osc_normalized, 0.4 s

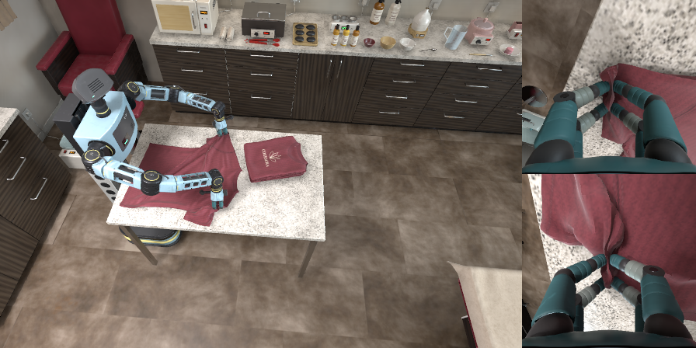R 602 -223 30, 0 -21 -98, -14 97 -20, 1, tips 19 -9 129, 19 8 128, -19 8 129, -19 -7 129. L 535 308 22, 0 0 -100, 52 -86 0, 1, tips 19 11 129, 19 -6 127, -19 -8 128, -19 9 128. Base. Camera 889 -1010 1540, -4 56 -83, 100 9 1

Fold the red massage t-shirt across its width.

[0.001, -0.002, 0.023, 0.000, 0.000, 0.000, 0.60, 0.001, -0.211, 0.070, 0.000, 0.271, 0.119, 0.000, 0.277, 0.116, 0.000, -0.278, 0.117, 0.000, 0.000, 0.000, 0.000, 0.000, 0.000, 1.00, 0.000, 0.000, 0.000, 0.000, 0.000, 0.000, 0.000, 0.000, 0.000, 0.000, 0.000, 0.000, 0.000, 0.000, 0.000]
